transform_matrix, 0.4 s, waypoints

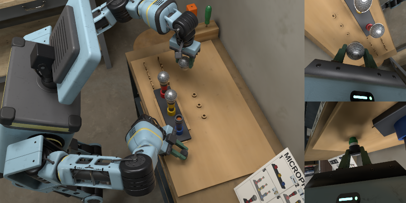R 539 -167 58, 68 -31 -66, 40 92 -2, 30. L 593 146 236, 0 0 -100, -78 62 0, 50. Base. Camera 430 -739 1291, 1 56 -83, 99 -11 -6
right matrix: -0.613 0.400 0.681 0.539 0.250 0.916 -0.313 -0.167 -0.749 -0.022 -0.662 0.058; gripper: 0.030
left matrix: -0.620 -0.785 0.003 0.593 -0.785 0.620 0.003 0.146 -0.004 0.000 -1.000 0.236; gripper: 0.050
base: 0.000 0.000 0.000

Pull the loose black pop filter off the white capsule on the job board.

right matrix: -0.613 0.400 0.681 0.539 0.250 0.916 -0.313 -0.167 -0.749 -0.022 -0.662 0.079; gripper: 0.025
left gripper: 0.040
